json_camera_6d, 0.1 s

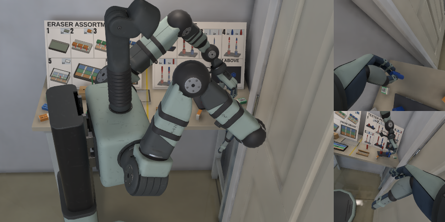R 187 95 1314, -43 59 69, 39 -56 73, 81, tips 13 -10 103, 18 89 104, 3 89 105, -11 90 102. L 243 -55 1679, -4 76 65, -88 -33 33, 8, tips 13 -29 104, 20 -51 106, 5 -49 105, -9 -35 50. Base. Camera 1158, 4 -75 -66
{"right": {"position": [0.187, 0.095, 1.314], "rotation": [-0.812, -0.583, -0.014, 0.391, -0.563, 0.728], "gripper": 0.081, "thumb": [0.013, -0.010, 0.103], "index": [0.018, 0.089, 0.104], "middle": [0.003, 0.089, 0.105], "ring": [-0.011, 0.090, 0.102]}, "left": {"position": [0.243, -0.055, 1.679], "rotation": [-0.466, 0.565, -0.681, -0.884, -0.330, 0.332], "gripper": 0.008, "thumb": [0.013, -0.029, 0.104], "index": [0.020, -0.051, 0.106], "middle": [0.005, -0.049, 0.105], "ring": [-0.009, -0.035, 0.050]}, "base": [0.000, 0.000, 0.000]}

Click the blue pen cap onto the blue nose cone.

{"right": {"position": [0.186, 0.095, 1.313], "rotation": [-0.813, -0.582, -0.014, 0.391, -0.564, 0.727], "gripper": 0.081, "thumb": [0.013, -0.010, 0.103], "index": [0.018, 0.089, 0.104], "middle": [0.003, 0.089, 0.105], "ring": [-0.011, 0.090, 0.102]}, "left": {"position": [0.240, -0.113, 1.663], "rotation": [-0.299, 0.615, -0.730, -0.953, -0.222, 0.204], "gripper": 0.000, "thumb": [0.013, -0.035, 0.103], "index": [0.020, -0.046, 0.105], "middle": [0.005, -0.047, 0.104], "ring": [-0.009, -0.035, 0.049]}, "base": [0.000, 0.000, 0.000]}
